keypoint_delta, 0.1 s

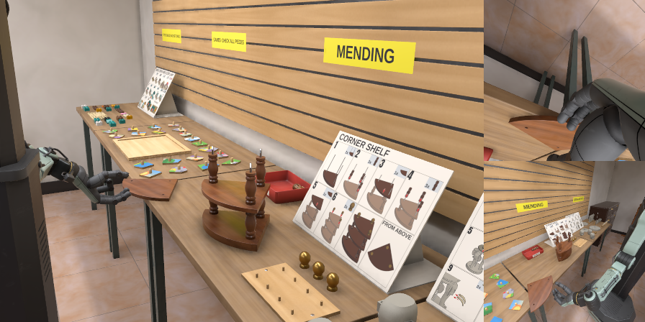R -389 519 1467, 90 -4 43, -8 96 26, 50, tips 20 22 148, 31 90 150, 8 90 150, -13 49 80. Base. Camera 576, 0 29 96, 100 0 0

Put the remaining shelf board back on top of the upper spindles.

R498518494484499528490492516t500500500r500500500
